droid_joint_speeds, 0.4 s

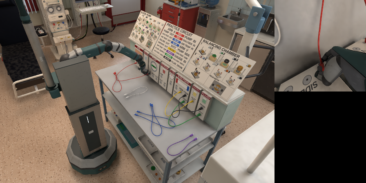R joints 95 74 54 24 -118, -41 -741 910, -58 -57 -58, 71 0 -71, 0, tips 17 36 105, 19 54 107, 6 44 64. Torso joints 772. Base. Camera -1289 194 1978, 65 -41 -64, -53 -85 0

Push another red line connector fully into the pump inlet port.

[0.00, 0.07, -0.16, 0.09, 0.00, 0.99, 0.000, 0.000, 0.000, 0.000, 0.000, 0.000, 0.000, 0.003, -0.001, 0.000, 0.000, 0.000, 0.000]
